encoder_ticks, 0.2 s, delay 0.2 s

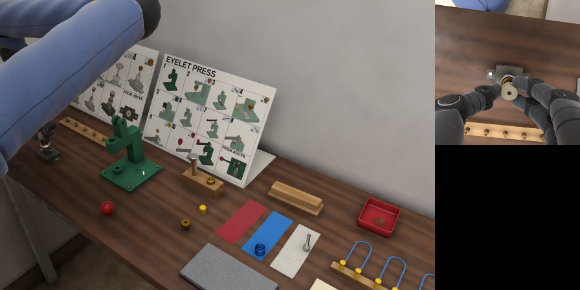R joints 100 -9 -98 101 -78 7 104, 538 303 89, 1 1 -100, -9 100 0, 13, tips 0 -19 176, 15 17 178, -15 16 177. Torso joints 632. Base. Camera 103 -750 763, 63 51 -58, 63 -78 0
3188,1947,928,3195,1158,2132,3237,13,0,-19,176,15,17,178,-15,16,177,632,0,0,2048

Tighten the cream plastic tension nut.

3193,1944,925,3197,1161,2136,3549,0,0,-8,172,15,8,175,-15,10,175,631,0,0,2048
